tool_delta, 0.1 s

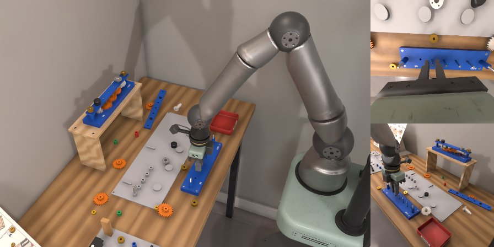R 33 982 860, 0 100 0, 27 0 96, 14. Camera 1025, -1 67 74, 100 2 0

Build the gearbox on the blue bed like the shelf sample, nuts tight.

R505495473
